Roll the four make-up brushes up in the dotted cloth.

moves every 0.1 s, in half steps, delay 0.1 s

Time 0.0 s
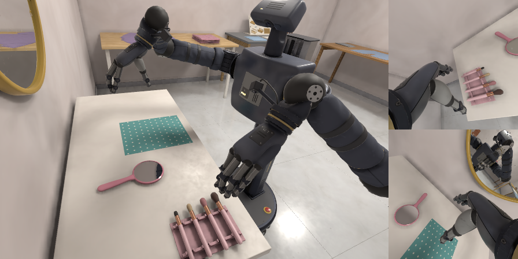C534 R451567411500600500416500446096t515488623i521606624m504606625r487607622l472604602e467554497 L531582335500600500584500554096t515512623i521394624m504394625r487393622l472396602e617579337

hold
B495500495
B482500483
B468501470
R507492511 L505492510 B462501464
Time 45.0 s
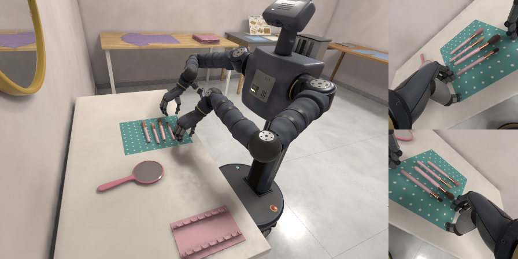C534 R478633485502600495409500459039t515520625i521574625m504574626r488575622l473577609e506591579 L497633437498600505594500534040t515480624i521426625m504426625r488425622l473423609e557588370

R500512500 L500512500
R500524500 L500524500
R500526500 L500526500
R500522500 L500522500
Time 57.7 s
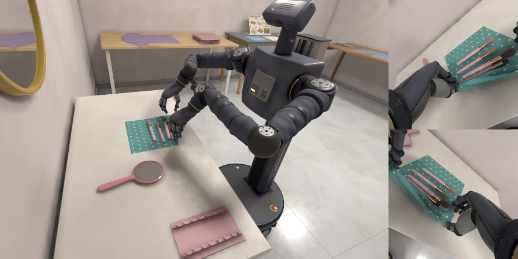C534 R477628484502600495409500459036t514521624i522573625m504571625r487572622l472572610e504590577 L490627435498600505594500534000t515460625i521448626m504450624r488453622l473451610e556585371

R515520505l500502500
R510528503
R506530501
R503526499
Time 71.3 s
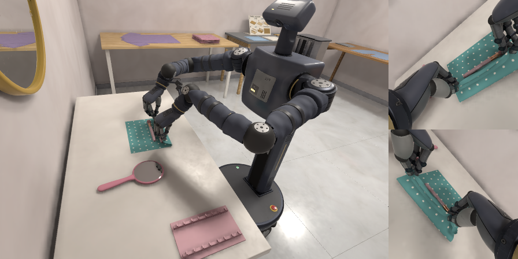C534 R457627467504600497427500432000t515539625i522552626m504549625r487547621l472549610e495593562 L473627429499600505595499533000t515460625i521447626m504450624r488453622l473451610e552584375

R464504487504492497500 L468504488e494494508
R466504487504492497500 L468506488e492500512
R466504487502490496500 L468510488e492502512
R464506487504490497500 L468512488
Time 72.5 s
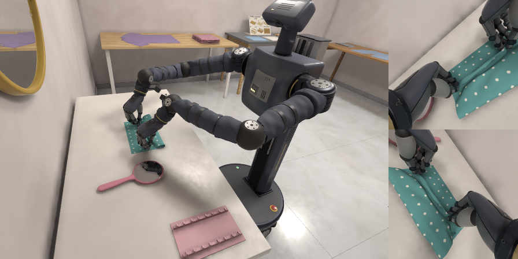C534 R439636460510599504438509422000t515540625i522552626m504549626r487547621l472549610e490595546 L459636423499600505595500532000t515460625i521447626m504450624r488453622l473451610e549587381

R524502510 L525500508
R515502505t501510496i499495498m500500499r500504501l500504500 L513500504t501489496i499507498m500499500r500497500l499497500
Rt500500498i499503499m500507499r500510501l499508500 L504500502500500500500t500499498i500497499m500493500r500494499l499492500
Rt500494499i499508500m500511500r500516502l499514501 L500500500t500507499i500491500m500489501r500489500l499489500
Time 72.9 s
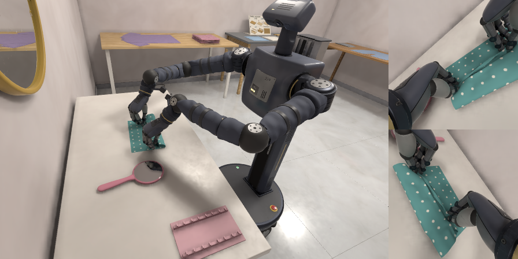C534 R444636462509599504437509423000t515540625i522552626m504549625r487547622l472549609e491596550 L463636425498600505595500533000t515460625i521447626m504450625r488452622l473451610e550588379

Rt500492499i499512500m500511500r500510500l500511500 Lt500508500i500492499m500490501r500492499l500489500
Ri499508500r500506499l501506499 Lt500508501i500493500r500491500l501494500
Rt500496500i500503499m500502500l501503499 Ll501496500
Ri500499500 Lt500501500i500499500
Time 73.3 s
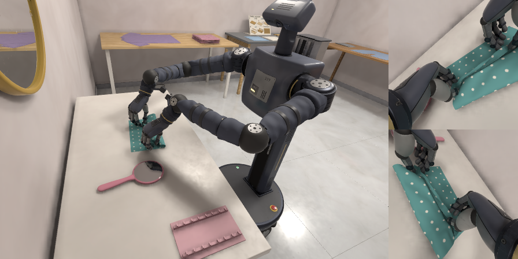C534 R444636462510599504437509423013t515534624i521562626m504561625r487561622l472562609e491596550 L463637425498600505595500533012t515467624i521439626m504439625r488442621l472438609e550588379

Rt500500501
Ri500499500 Li500501500
hold
hold
R498482499t500498500i500502500m500502500r500502500l500502500 L501488498t500503500i500498500m500498500r500498500l500497500
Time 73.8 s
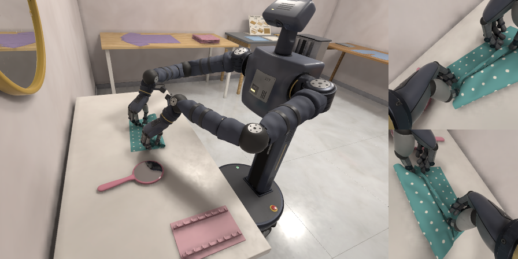C534 R444636462510599504437509423013t515533625i521561625m504561625r487562622l472564609e491596550 L463637425498600505595500533014t515467624i521439626m504439625r488438621l473437610e550588379

R497466501t500496500i500504500m500504500r500504500l500503500 L502474496t500504500i500496500m500497500r500497500l500496500
R502458505499502502500e496478509 L506464496m500497500e503476490
R511458514499508502500 L514464498
R531464536496516503500 L531468505
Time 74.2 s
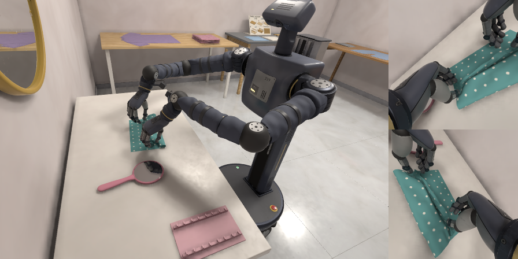C534 R444630463509600503437508423019t515530625i521564625m504564625r487565622l472566609e490593550 L464632424498600505595500533020t515471624i521436626m504436625r488436621l473433610e551585378

R551476555496524504500 L547472513
R563482563495530506500 L560474519
R563484561495530506500 L563480521
R552488548496524503500 L551486514
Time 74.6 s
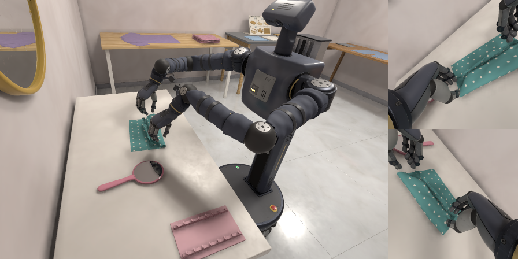C534 R453624473505600499424503435021t515529625i521565625m504565625r487566622l472567609e496590564 L473625427498600505595500533021t515471624i521435626m504435625r488435621l473433610e554583373

R535492533497516501500 L533492510e508492488
R518496518 L517498506
R504498506500502500500 L505500503
R500500500
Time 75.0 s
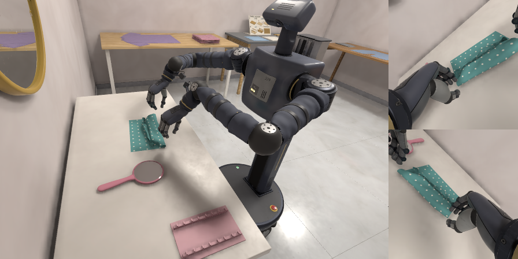C534 R462622481503600495416500445021t515529625i521565625m504565625r487566622l472567609e501588574 L482623429498600505595500533021t515471624i521435626m504435625r488435621l473433610e556582371

hold
hold
Lt509496500i500491501m500497501r500499500
Lt534481495i502470500m500483504r499489503l499497500
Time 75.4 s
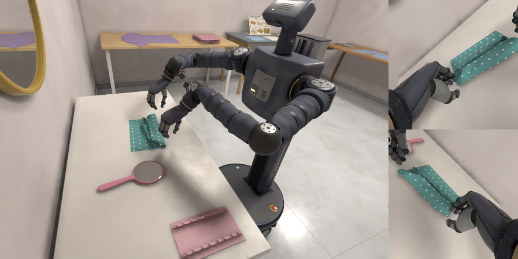C534 R462622481503600495416500445021t515529625i521565625m504565625r487566622l472567609e501588574 L482623429498600505595500533022t516471624i521434626m504435626r488435621l473433610e556582371

Lt549463481i504443488m500451502r498467502l495485499
Lt542448465i505439477m500425483r496440490l490465492
Lt513444456i504455475m501437478r496434475l489456483
Lt496459466i502476481m501464479l492465481
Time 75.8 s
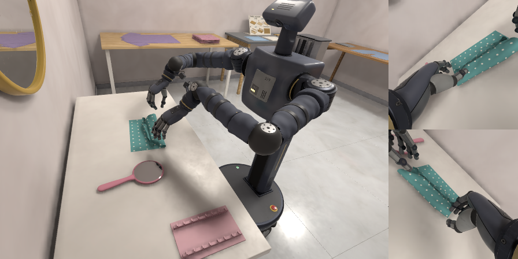C534 R462622481503600495416500445021t515529625i521565625m504565625r487566622l472567609e501588574 L482623429498600505595500533039t570420593i526367608m504363616r484376615l463400603e555582371

Lt487476480i501490490m501489491l498481486
Lt492492494i500495495m500492492r500494493l500492493
Lt494497500r500498497l500494494
Rt509504500i501509501m500503501
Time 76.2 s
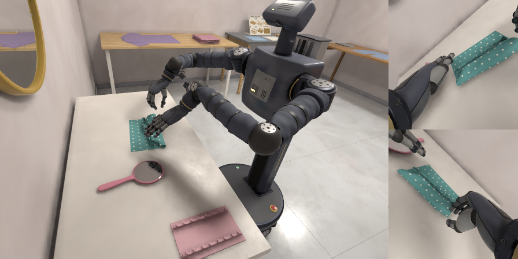C534 R462622481503600495416500445021t515529625i521565625m504565625r487566622l472567609e501588574 L482623429498600505595500533029t558397574i527356597m504348603r483356598l461380588e555582371

Rt535520494i502535499m500520505r500510502l499503500
Rt549538480i504555490m500552501r498532502l495516499
Rt541553464i504561476m500576482r496560490l491533494 Lt501500500
Rt509557456i503543476m501566472r496566475l489545483
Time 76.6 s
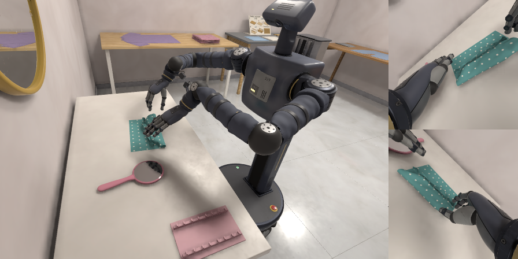C534 R462622481503600495416500445036t558553615i524608622m504600630r486586625l469576609e501588574 L482623429498600505595500533030t556396575i527356597m504347602r483355597l460377585e555582371

Rt492541467i502521484l492535481
Rt491520483i501508492l497520486 Lt499500500
Rt492507496i501505494m500503496r500506493l500508493 Lt498499500
Rt495502499l500506494
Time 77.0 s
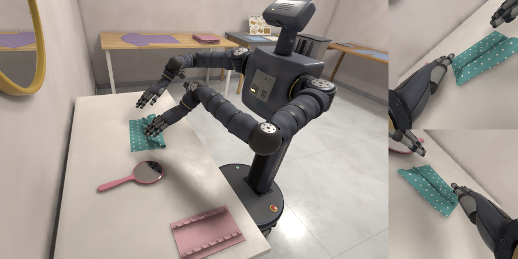C534 R462622481503600495416500445029t560602575i526640600m505653603r483643600l460618590e501588574 L482623429498600505595500533030t558397574i527356597m504347602r483355597l460377585e556582371

R502508496498500504500t496502499 L501506503500504504500t499500500
R505516494496500509500t499501499 L500516509499508511500
R512526490490498515500t498501500 L501526516499514520500t500500499
R513536487487498522500t499500500 L503534521498518526500t500499500
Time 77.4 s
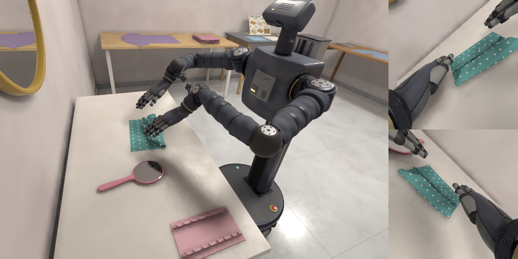C534 R462624480498600493416494445029t556604574i527643597m504653602r483645597l460623585e502589575 L481626431493600504596506528030t556397575i527356597m504347602r483355597l460377585e556583370

R517544484484498523500 L504538524497520528500
R518544482483498525500 L504540524499520529500
R516544481485498526500 L504542524499520529500
R518546482485498526500 L504542524499520529500e524540496
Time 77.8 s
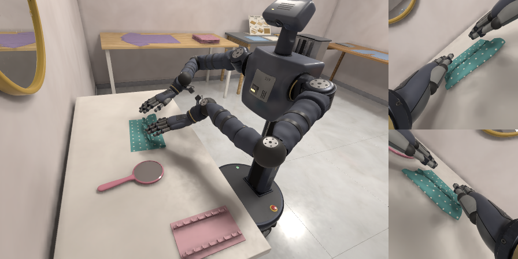C534 R465634476480596481420472446029t555604574i527643597m504653602r483645597l460623585e507594578 L481634436472596505595527513029t556396574i527356597m504347602r483355597l460377585e561592368

R514546485484498523500 L500542522498518526500
R511542487487498518500e520532501 L499542520499516524500
R504540491492498512500 L498542513500512518500
R497538492496498507500 L496542504500508509500
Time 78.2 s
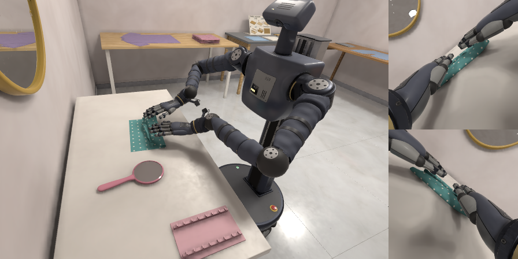C534 R468643472466589470427455449030t555604574i527643597m504653602r483645597l460623585e512602579 L480643441456589509589545500029t556396574i527356597m504347602r483355597l460377585e566601368

R494536495 L491540500
R488532496 L486536497
R476522495499500502500 L470524492501500503500e492506512
R462510490 L453510487e483494512
